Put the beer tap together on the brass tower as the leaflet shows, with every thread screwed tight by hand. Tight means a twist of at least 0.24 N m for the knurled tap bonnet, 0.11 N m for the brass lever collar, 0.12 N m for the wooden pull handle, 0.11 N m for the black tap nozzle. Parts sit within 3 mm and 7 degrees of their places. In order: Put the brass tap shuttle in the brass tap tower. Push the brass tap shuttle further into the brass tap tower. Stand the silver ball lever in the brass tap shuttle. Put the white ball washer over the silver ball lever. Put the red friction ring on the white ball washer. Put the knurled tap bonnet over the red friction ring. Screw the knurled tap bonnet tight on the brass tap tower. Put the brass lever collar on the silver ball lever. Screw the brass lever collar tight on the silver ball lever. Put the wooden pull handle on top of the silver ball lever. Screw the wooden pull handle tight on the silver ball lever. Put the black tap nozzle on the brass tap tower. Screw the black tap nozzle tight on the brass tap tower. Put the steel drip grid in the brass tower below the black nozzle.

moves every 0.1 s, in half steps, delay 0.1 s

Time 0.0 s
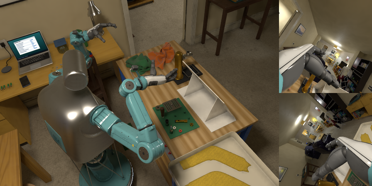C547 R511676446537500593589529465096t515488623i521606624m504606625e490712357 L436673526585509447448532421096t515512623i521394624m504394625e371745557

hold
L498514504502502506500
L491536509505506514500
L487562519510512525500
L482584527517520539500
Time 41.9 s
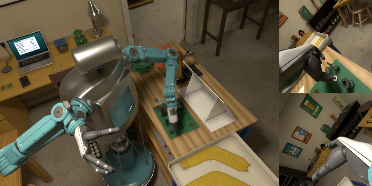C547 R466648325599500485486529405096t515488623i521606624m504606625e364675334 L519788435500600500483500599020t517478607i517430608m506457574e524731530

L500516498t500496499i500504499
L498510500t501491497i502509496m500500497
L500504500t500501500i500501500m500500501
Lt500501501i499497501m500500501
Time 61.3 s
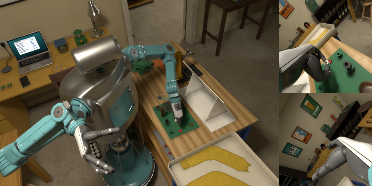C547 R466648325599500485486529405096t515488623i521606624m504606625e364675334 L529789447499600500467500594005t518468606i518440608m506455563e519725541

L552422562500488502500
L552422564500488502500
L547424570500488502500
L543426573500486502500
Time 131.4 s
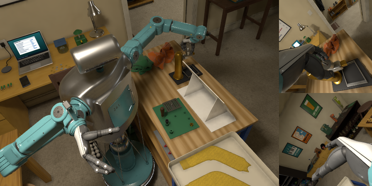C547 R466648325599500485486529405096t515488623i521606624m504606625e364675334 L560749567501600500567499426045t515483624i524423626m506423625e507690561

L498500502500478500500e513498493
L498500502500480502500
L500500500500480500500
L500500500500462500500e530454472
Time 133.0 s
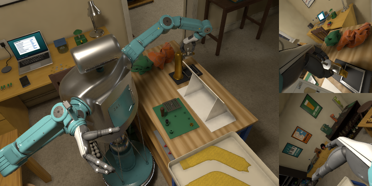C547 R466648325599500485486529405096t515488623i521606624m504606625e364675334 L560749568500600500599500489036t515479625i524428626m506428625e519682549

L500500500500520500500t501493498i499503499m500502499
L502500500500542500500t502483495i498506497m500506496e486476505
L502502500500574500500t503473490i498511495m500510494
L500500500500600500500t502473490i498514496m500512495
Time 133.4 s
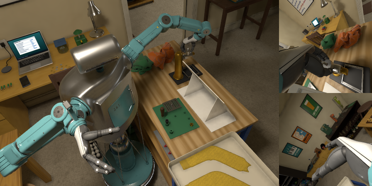C547 R466648325599500485486529405096t515488623i521606624m504606625e364675334 L560749568500600500594500467028t516474624i524431625m506431625e518680550

L500498500500612500500t502473491i498515496m500514495e448454530
L500498500500614500500
L500498500500614500500
L500498500500614500500
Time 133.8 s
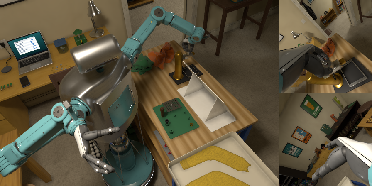C547 R466648325599500485486529405096t515488623i521606624m504606625e364675334 L560749568500600500540500408027t516474624i524432625m506432625e508671555

L500498502500612500500
L500498502500612500500
L500498500500614500500
L500500500500614500500
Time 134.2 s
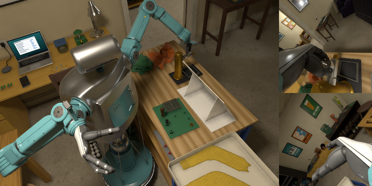C547 R466648325599500485486529405096t515488623i521606624m504606625e364675334 L560749568500600500459500409027t516474624i524432625m506432625e495658557

L500500500500612500500
L500500500500608500500
L500500502500604498500
L502500502500602498500e553478458
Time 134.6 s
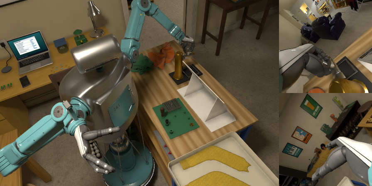C547 R466648325599500485486529405096t515488623i521606624m504606625e364675334 L560749568500600500405500467027t516473624i524432625m506432625e486651557

L502500500500604500500
L502500500500608502500
L502500500500612500500t501473491e554550506
L500500502500614500500e568560497
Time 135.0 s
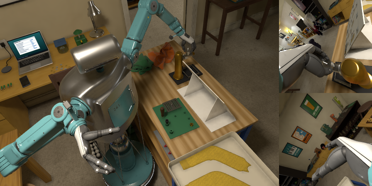C547 R466648325599500485486529405096t515488623i521606624m504606625e364675334 L560749568501600500410500544027t516474624i524432625m506432625e496651551

L500500502500614502500e586570482
L502500500500614502500e579582484
L500500500500594500500e555574492
L500500500498564500500e535556492
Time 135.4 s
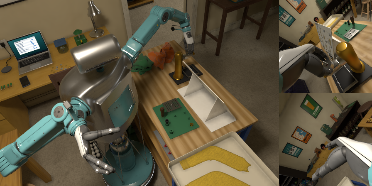C547 R466648325599500485486529405096t515488623i521606624m504606625e364675334 L560749568500600500472500596027t515473624i524432625m506432625e512666550

L500500500500534500500
L500500500500512500500
hold
Lt500477493i498512497m499512496
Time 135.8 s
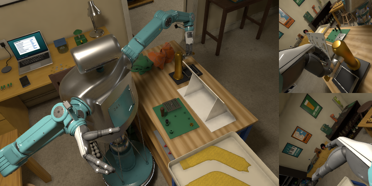C547 R466648325599500485486529405096t515488623i521606624m504606625e364675334 L560749568500600500494500600027t515473624i524432625m506431625e517673549

Lt501475491i498514496m499513495
Lt501474491
Lt500481494i499511497m501510496e493500508
Lt500482495i499510498m501509497e485500515
Le480502521
Lt500483495e481502519
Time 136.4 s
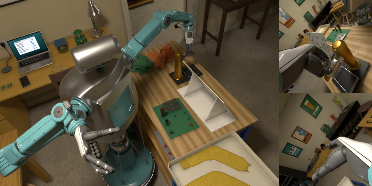C547 R466648325599500485486529405096t515488623i521606624m504606625e364675334 L560749568500600500493500600027t515473624i525432625m506431625e515673550

Lt500491498i499504499m500505499
Lt501500500i500500499m499500500
L500500500500496500500t500501500i500499500m500499500
L500500500500492500500t500501500i500498500m500498500
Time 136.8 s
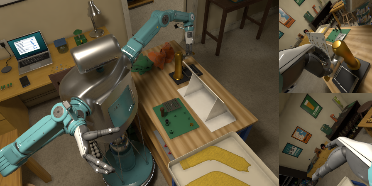C547 R466648325599500485486529405096t515488623i521606624m504606625e364675334 L560749568500600500493500600028t514474624i525431625m506431625e513674553

L500500500500478500500t500502500i500498500m500498500
L500500500500460500500t500503500i500497500m500497500
L502500498500432500500t501508500i499494500m500493500
L502498498500406500500t501506500m501495500
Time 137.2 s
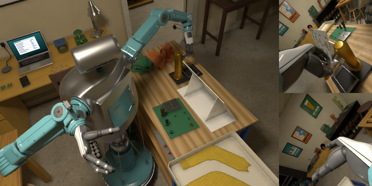C547 R466648325599500485486529405096t515488623i521606624m504606625e364675334 L560750568500600500477500597033t514477624i525429625m506428625e511670553

L500498500500390500500m501498500
L498498502500386500500
L500500500500386498500
L500500500500386498500e459446483
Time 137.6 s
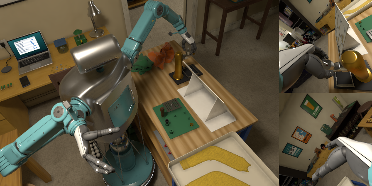C547 R466648325599500485486529405096t515488623i521606624m504606625e364675334 L561749568500600499416500555044t515482624i524424625m507424625e503654549

L498500500500406500500
L496500500500440502500
L498502500500462502500
L500502502500468502500e425538569
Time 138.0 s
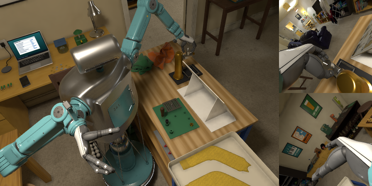C547 R466648324599500485486529405096t515488623i521606624m504606625e364675334 L560749568501600500400501491044t515483624i524424625m507424625e495646548

L500502498500470502500e422554575
L500500498502470500500
L502498500502468500500
L502498500500446500500
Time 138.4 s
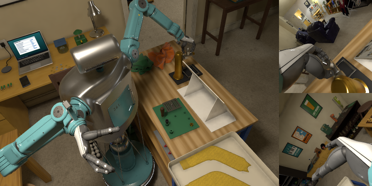C547 R466648325599500485486529405096t515488623i521606624m504606625e364675334 L560750567500600499405500468044t515483624i524424625m507424625e481655561

L502500500500414500500e524522506
L502500502502392500500
L502500502502386500500
L502500500502384500500
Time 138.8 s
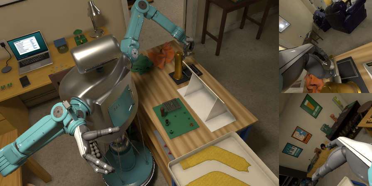C547 R466648325599500485486529405096t515488623i521606624m504606625e364675334 L560749567500600499437500422044t515483624i524424625m507424625e485660563

L500502500500384502500
L500502500500384502500
L500502500500386502500
L498504500500410502500
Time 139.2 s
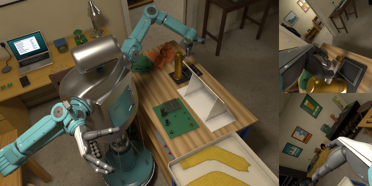C547 R466648325599500485486529405096t515488623i521606624m504606625e364675334 L561749568501600500517500401044t515483624i524424625m507424625e500674562

L496506502500448502500
L498502502500474502500
L498500500500482500500
L500502500500482500500
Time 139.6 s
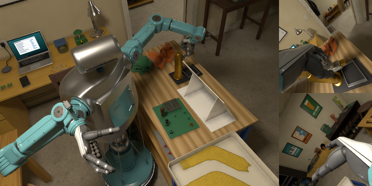C547 R466648325599500485486529405096t515488623i521606624m504606625e364675334 L561749568500600500559500419044t515483624i524424625m507424625e506687561

L500502500500482500500
L500502500500482500500e508522497
L500500502500482500500e510504495
L498500502500482500500e511488493
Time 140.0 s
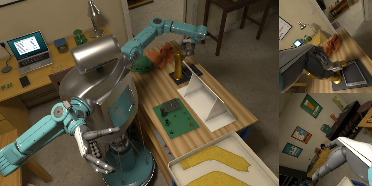C547 R466648325599500485486529405096t515488623i521606624m504606625e364675334 L561749568501600500569499428044t515483624i524424625m507424625e508692561

L500498500500484500500
L502500498500484500500
L500502498500482500500
L500500500500482500500e515470485
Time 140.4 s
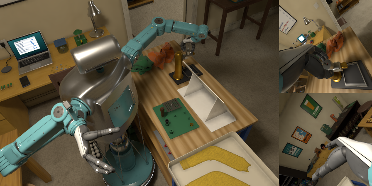C547 R466648325599500485486529405096t515488623i521606624m504606625e364675334 L560749568501600500578500437044t515483624i524424625m507424625e510689559

L500498500500476500500
L500498500500468500500e522474478
L500500500500476500500
L502500500500490500500
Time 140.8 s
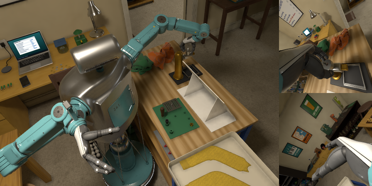C547 R466648325599500485486529405096t515488623i521606624m504606625e364675334 L560749568500600500588500452044t515483624i524424625m507424625e513684555

hold
hold
L500498500t500497500i500502500m500502500e500494498
Lt500492500i500508500m500508500e504488494
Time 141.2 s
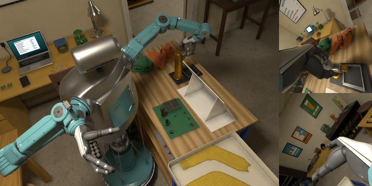C547 R466648325599500485486529405096t515488623i521606624m504606625e364675334 L560749568500600500590500456044t515483624i524424625m507424625e514683554

L500498500500502500500t500487500i500512500m500512500
L500500500500506500500t500488500i500512500m500512500e502488496
L500500500500522500500t500493498i499503499m500503498e496478498
L502500498500542500500t502483494i498506497m499507496e488464499
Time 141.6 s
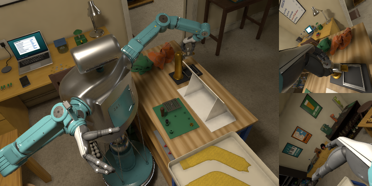C547 R466648325599500485486529405096t515488623i521606624m504606625e364675334 L560749568500600500589500454029t515476625i524432626m507432626e515681553

L502502500500570500500t503473490i498511496m499511494e473452506
L500500500500596500500m499512495
L500498502500610500500t502474491i499514496m500514495
L500498502500614500500
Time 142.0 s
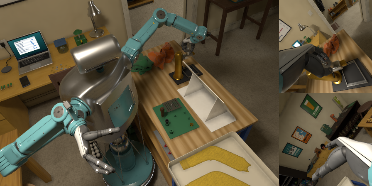C547 R466648324599500485486529405096t515488623i521606624m504606625e364675334 L561749567500600500557500418026t516473624i524431625m506432625e510672555

L502498502500614500500i498514496
L502498502500614500500
L502498502500614498500
L502498502500614498500
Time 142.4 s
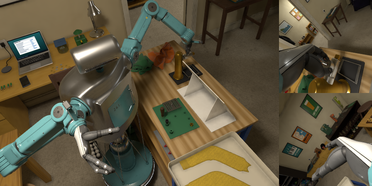C547 R466648324599500485486529405096t515488623i521606624m504606625e364675334 L560749567500600500477500403026t515474624i524432625m506433625e497659557

L502498502500614500500
L502500500500614500500
L502500500500610498500
L504498500500604498500e547472457
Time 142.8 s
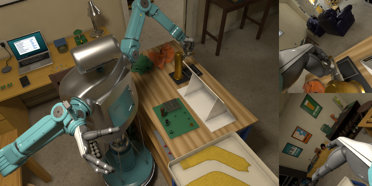C547 R466648325599500485486529405096t515488623i521606624m504606625e364675334 L560749568500600500412500452026t516474624i524432625m506433625e486652557

L506498500500604498500
L504500498500610500500
L502500498500602500500t499473491m500510496
L502500498500584502500e540540505
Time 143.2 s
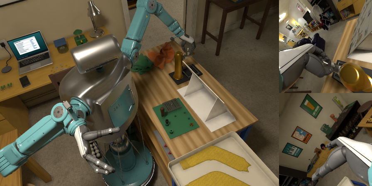C547 R466648325599500485486529405096t515488623i521606624m504606625e364675334 L560749568501600501404501528026t518474624i524432625m506434625e495651552

L500500498500560500500e538532497
L500500496498542500500t496474491
L500500496498524500500
hold
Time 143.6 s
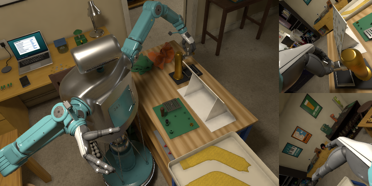C547 R466648325599500485486529405096t515488623i521606624m504606625e364675334 L560749568501600500427500569026t519473624i523431625m506434625e503658552

L498500496500504500500
Lt494474491
hold
hold
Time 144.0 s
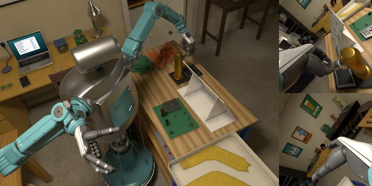C547 R466648325599500485486529405096t515488623i521606624m504606625e364675334 L560749568501600500431500572026t519473624i523431625m505434625e503658552

L500500498500512500500e514506495
L500500498500522500500t493474490e525512490
L500500498500528500500e527518490
L498498498498526502500
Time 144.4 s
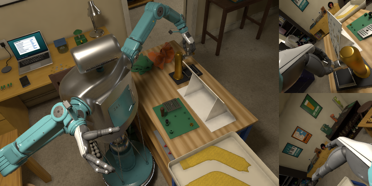C547 R466648325599500485486529405096t515488623i521606624m504606625e364675334 L561749568501600501436500577026t518473624i523431625m505434625e506659551

L498498498498516502500e514512495
L498500498500506500500
Lt493475491
hold
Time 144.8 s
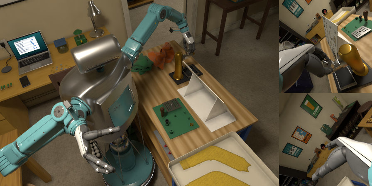C547 R466648325599500485486529405096t515488623i521606624m504606625e364675334 L561749568501600500445500584026t517473624i523431625m505434625e509662550

hold
L498498498500508500500
L498498498500520500500
L498498498500526502500e518518495
